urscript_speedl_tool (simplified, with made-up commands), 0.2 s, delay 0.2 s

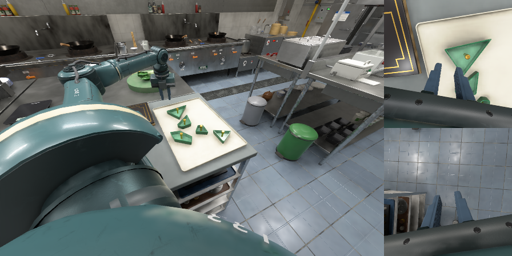R 479 286 41, 32 91 27, 64 0 -77, 25. L -137 356 639, 0 99 12, 100 -1 8, 25. Base. Head 50 42. Camera 1305, 0 67 74, 100 0 0

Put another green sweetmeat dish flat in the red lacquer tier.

right: speedl(in_tool([0.000, 0.000, 0.000, 0.00, 0.00, 0.00]), a=5)
right: rq_move(196)
left: speedl(in_tool([0.001, 0.030, 0.092, 0.01, 0.01, 0.02]), a=5)
left: rq_move(197)
set_base([0.000, 0.000, 0.00])
set_head([0.00, 0.00])
